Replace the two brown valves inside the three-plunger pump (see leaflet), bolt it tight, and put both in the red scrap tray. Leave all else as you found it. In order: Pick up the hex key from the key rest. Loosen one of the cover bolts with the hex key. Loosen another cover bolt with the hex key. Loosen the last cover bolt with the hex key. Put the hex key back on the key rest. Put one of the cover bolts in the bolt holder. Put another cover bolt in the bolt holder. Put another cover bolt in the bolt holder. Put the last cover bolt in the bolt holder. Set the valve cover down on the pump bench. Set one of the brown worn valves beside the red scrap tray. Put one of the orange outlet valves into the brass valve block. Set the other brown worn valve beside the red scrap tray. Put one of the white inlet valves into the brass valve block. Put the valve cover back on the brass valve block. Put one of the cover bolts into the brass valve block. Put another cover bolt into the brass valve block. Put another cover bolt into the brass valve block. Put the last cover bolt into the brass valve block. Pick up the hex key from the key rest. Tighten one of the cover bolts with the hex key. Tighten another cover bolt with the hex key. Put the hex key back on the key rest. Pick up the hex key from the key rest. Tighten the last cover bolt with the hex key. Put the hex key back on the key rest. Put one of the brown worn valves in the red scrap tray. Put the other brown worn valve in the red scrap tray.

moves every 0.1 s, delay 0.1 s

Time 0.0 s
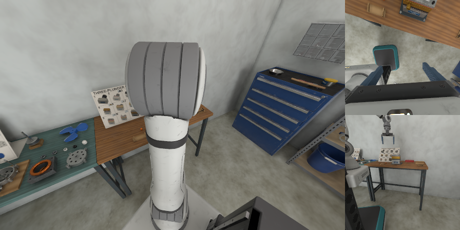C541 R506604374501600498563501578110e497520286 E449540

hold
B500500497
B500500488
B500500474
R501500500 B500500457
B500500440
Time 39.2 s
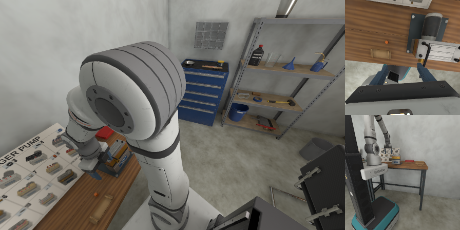C541 R422633316501600498515501599080e488520281 E449540

R479500553500504499500
R462499546500504500500
R449499528501504500500
R445500510501505500500
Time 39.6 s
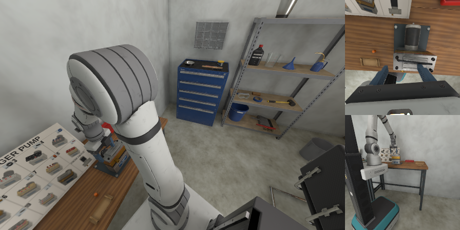C541 R410633331501600498520502598080e474523291 E449540

R450499491501504500500
R460499480500504500500
R472499474500504500500
R482500475500504501500
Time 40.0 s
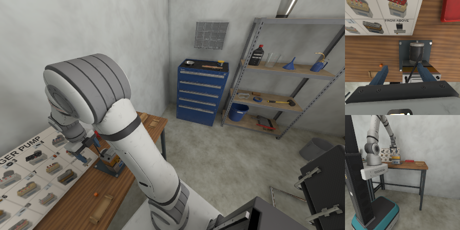C541 R393633325502600498526501597080e464526292 E449540

R491501484500503501500
R497500494
hold
hold
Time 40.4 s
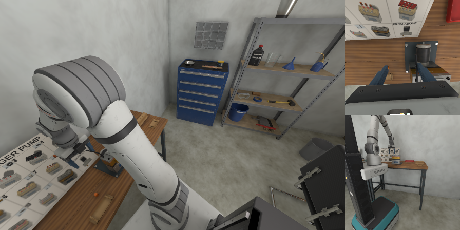C541 R390633321501600498528501596080e463526291 E449540

hold
hold
hold
hold
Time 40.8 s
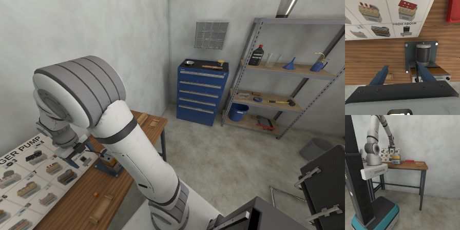C541 R390633321501600498528501596080e463526291 E449540

R498500493500502500500
R496501485500503500500
R497501476500504500500
R501500471500504500500
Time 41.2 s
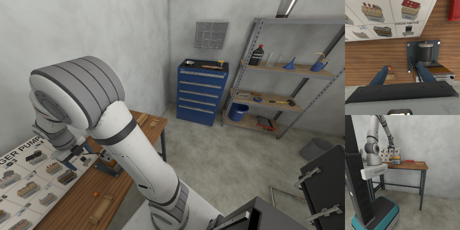C541 R389633316501600498532501595080e463526289 E449540

R511500465500504500500
R522501463500504500500
R537500470500504500500
R547499483500504500500
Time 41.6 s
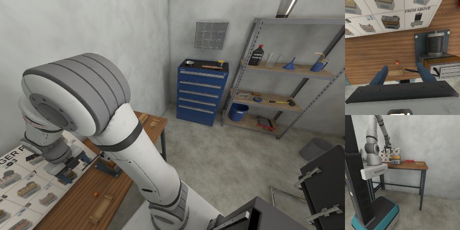C541 R397634302501600499537501593080e471523283 E449540

R552498503499504500500
R550499520499504500500
R538500538500504499500
R524501548500503499500
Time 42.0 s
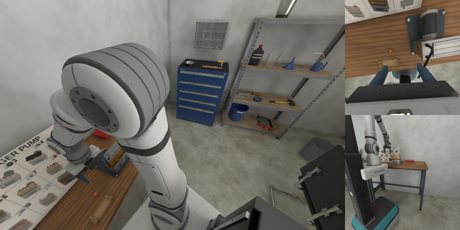C541 R416633308500600498542502591080e485520281 E449540

R504501554500503499500
R487500553500504499500
R467499544501504499500
R452498531501503500500
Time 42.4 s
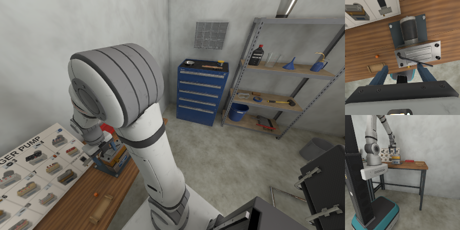C541 R413633328501600498547502588080e477522289 E449540

R444499511501503500500
R444500492500503500500
R452501473500503500500
R464501460500503501500
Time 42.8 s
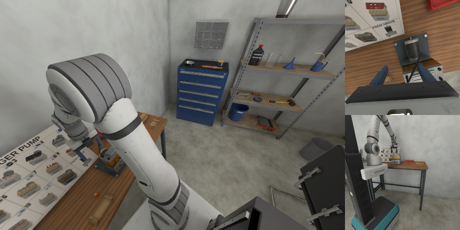C541 R390633325502600498551501586080e462526293 E449540

R484502449500503501500
R501502445
R521501451500502500500
R537499461500502500500
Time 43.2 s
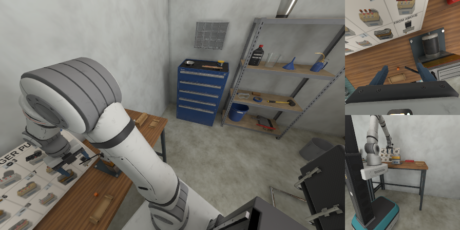C541 R392634305501600499554500584080e464525286 E449540

R550499479500503500500
R555500496
R552501518499502500500
R544500534499502500500
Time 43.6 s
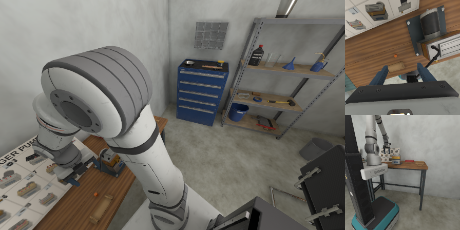C541 R410634304501600498556501583080e481520282 E449540

R526498548
R508497554500502499500
R486498554
R470499548
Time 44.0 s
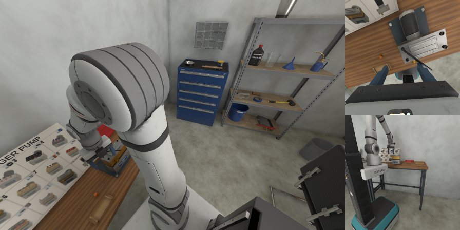C541 R415633323501600497558502581080e480521286 E449540

R455500534501501500500
R448501519
R451500502
R460499491
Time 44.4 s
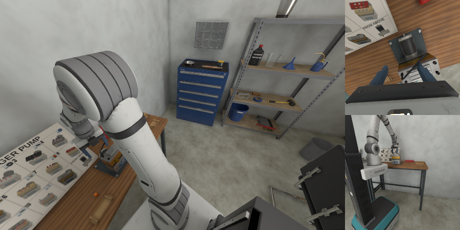C541 R397633332501600498559501581080e465526294 E449540

R473498486
R484499488500501500500
R500500499
R514500509499500499500
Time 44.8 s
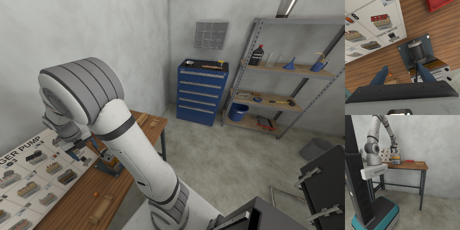C541 R390633328502600498560501580080e461527294 E449540

R528499506496500496500
R535499496494500493500
R535499489494500492500
R530498490495500493500
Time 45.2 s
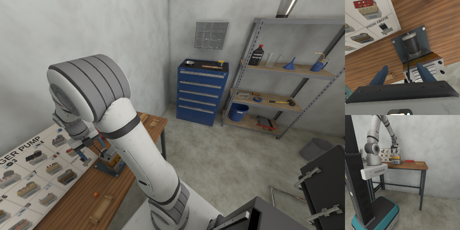C541 R402633328509599492560502580080e465526294 E449540

R518499494497500495500
hold
hold
hold
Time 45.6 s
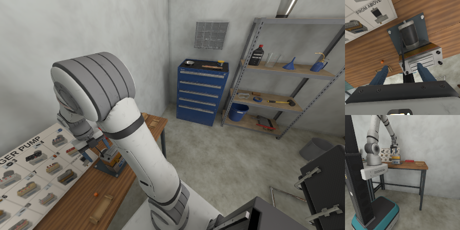C541 R406633327513599489560501580080e467525294 E449540

hold
R501499501500501502460
R501499502500501504460
R502499502500501505460
R501500501500500504500
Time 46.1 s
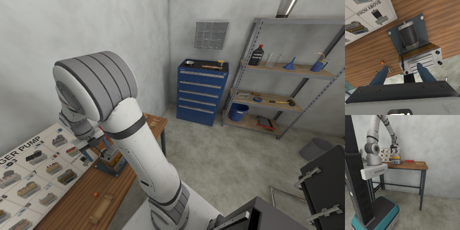C541 R406632327509599489560504580070e469524293 E449540

R500500501500500502460
R500500501500500501460
R500500500500500500460
R500500500500500500460
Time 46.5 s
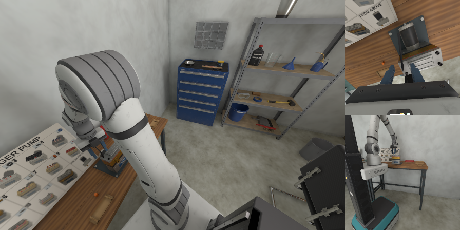C541 R407633328507599489560505580034e469524293 E449540

R500499500500500500466
hold
hold
hold
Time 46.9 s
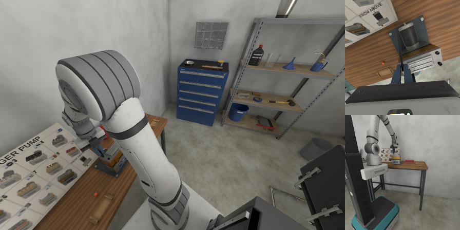C541 R407632328507599489560505580004e470524293 E449540

hold
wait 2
R500497499505500503500
R500493499509499506500
R501488500508497506500
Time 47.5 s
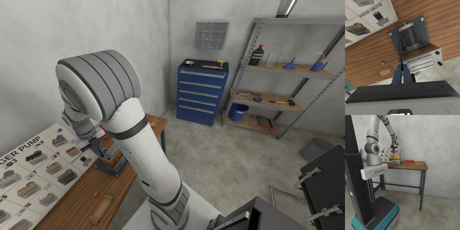C541 R407632327504600493560503580004e473523290 E449540

R501487504504494503500
R502491509501487500500
R505496514500478500500
R508499520500467500500
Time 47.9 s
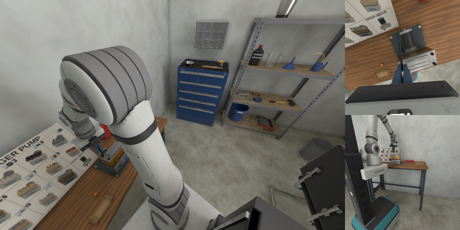C541 R407628329501600498549501587004e476522289 E449540

R509500526500458500500
R510500529500453499500
R511500530500451499500
R512500528501452500500
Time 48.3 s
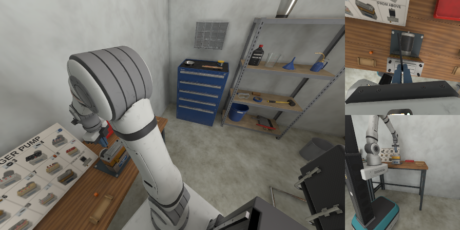C541 R412628339502600498493502600004e475523293 E449540

R511500525501455500500
R508500520501464500500
R506500514500475500500
R503501507500487500500
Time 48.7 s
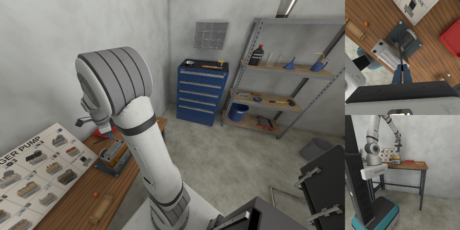C541 R416628349502600500440501580004e475523296 E449540

R502500502500495500500
R500500500
hold
hold
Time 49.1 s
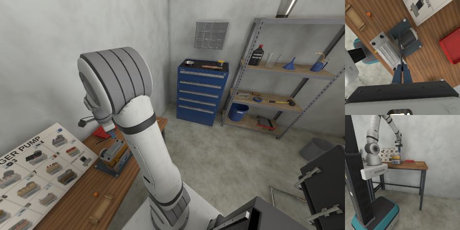C541 R417628350502600500434501576004e475523297 E449540

R500505501
R500509502501501499500
R500511502
R500508501
R501506500
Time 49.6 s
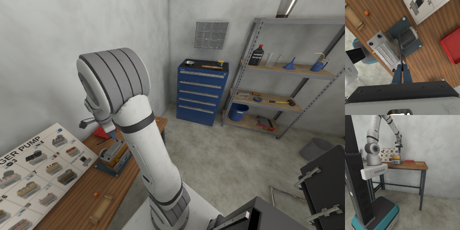C541 R417631351503600501435501576004e473524298 E449540

R501504500
R501504500
R501503500
hold
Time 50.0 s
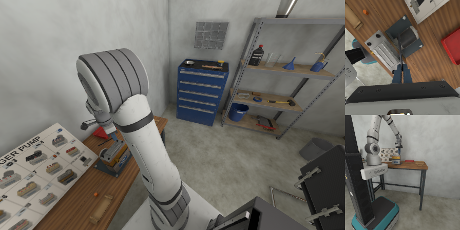C541 R417633351503600501435501576004e472524299 E449540

hold
hold
R500501500
R500502500
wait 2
R500501500500494500500
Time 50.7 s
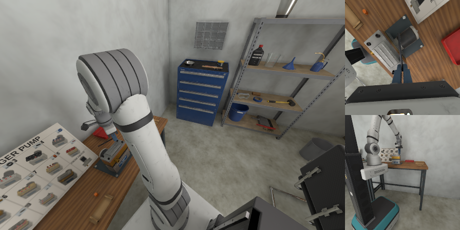C541 R417634351503600501435501576004e472524299 E449540

R501501500500487500500
R501501500500481500500
R501501500500477500500
R502502500500473500500
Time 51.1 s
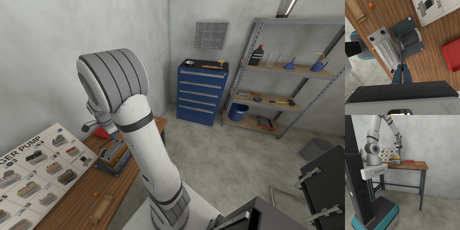C541 R417633351503600502417501556004e473524299 E449540

R502502500501471500500
R502502500501474500500
R501502500501478499500
R501502500500487499500
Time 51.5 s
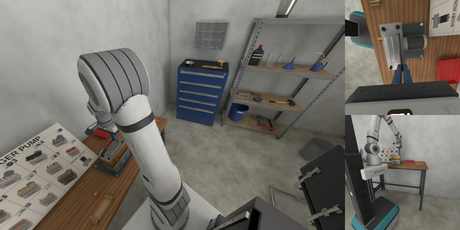C541 R418633351502600503404501528004e473524298 E449540

hold
R501502500500499500500
hold
hold
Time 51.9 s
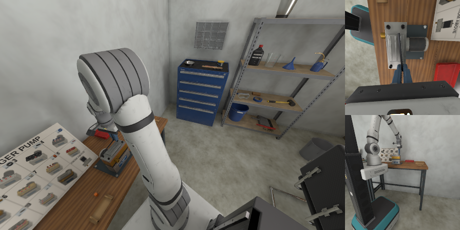C541 R418633351502600503403501523004e473524298 E449540

R500500500
hold
R500500500500500500500
hold
R500500500500500500540
R500500500500500500540
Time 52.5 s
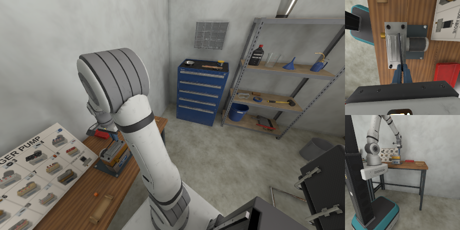C541 R418633350502600503403501524004e473524298 E449540

R500500500500500500540
R500500500500500500540
R500500500500500500540
R500500500500500500540
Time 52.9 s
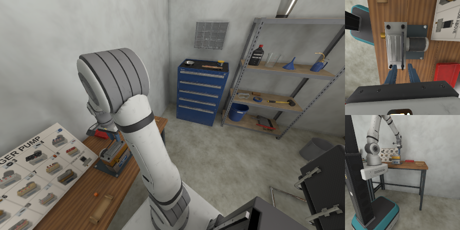C541 R418634350502600503403501524038e473524298 E449540

R500500500500500500537
hold
hold
hold
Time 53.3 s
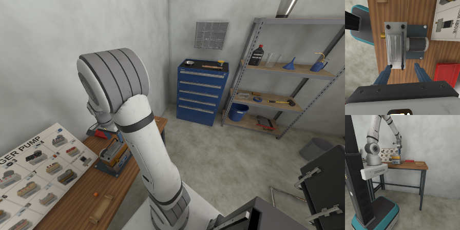C541 R418634351502600503403501524074e473524298 E449540

hold
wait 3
R504501491
R508502482
R512501470
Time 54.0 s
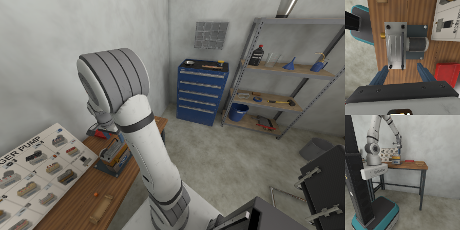C541 R419634348502600503403501524080e475523296 E449540

R513500466499500500500
R511499469
R509499478
R512500487
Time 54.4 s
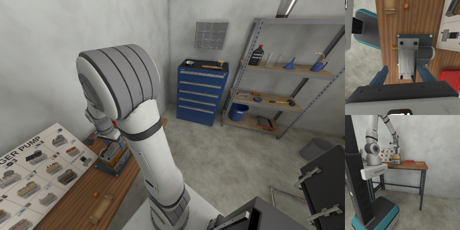C541 R423634336502600502403501524080e481521289 E449540

R518500492499500500500
R525500497
R529500502
R534500513500501500500
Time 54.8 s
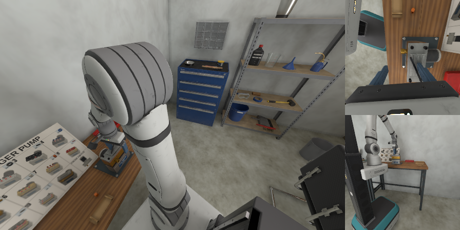C541 R431634334502600502403501523080e486520286 E449540

R537500525
R530499539
R517499548500501499500
R496500552500502499500
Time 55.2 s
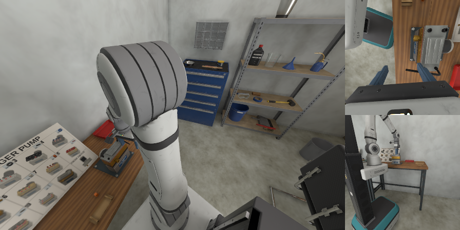C541 R444634348501600501403501525080e487520289 E449540

R478501548
R462500536501502500500
R452500522
R449500503501502500500
